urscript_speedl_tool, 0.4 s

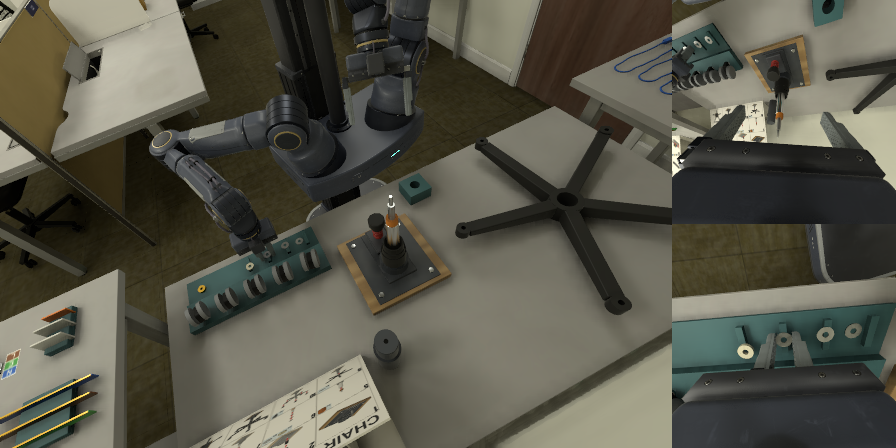R -335 723 440, 0 100 0, 91 0 40, 22. L 21 412 575, 1 85 -52, 100 0 3, 110. Base. Camera 1426, -15 80 58, 98 18 0

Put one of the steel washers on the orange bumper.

speedl(in_tool([-0.002, 0.000, -0.002, 0.00, 0.00, 0.00]), a=5) # right
rq_move(205) # right
speedl(in_tool([0.000, 0.000, 0.000, 0.00, 0.00, 0.00]), a=5) # left
rq_move(1) # left
set_base([0.000, 0.000, 0.000])
